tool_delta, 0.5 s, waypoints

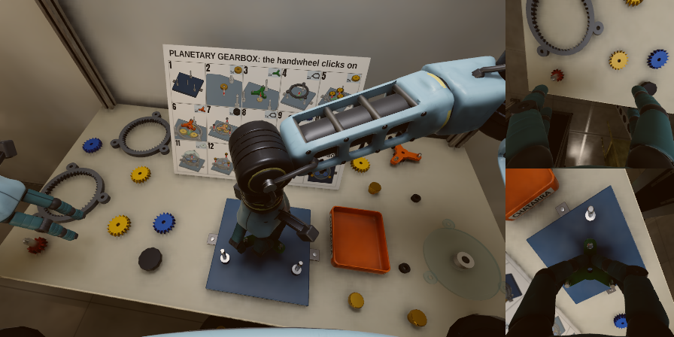R 23 453 161, 7 100 -6, -61 0 -79, 2, tips 19 -8 128, 19 10 128, -19 47 131, -19 -47 131. L -375 406 159, 0 100 0, 100 0 2, 112, tips 19 66 131, 19 -66 131, -19 -66 131, -19 66 131. Base. Head -1 56. Camera 540, 0 83 56, 100 0 0

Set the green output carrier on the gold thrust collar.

R499500515500500499498t500502499i500495498m500481500r500518500 L500500500500500500500r500500500 B500500500
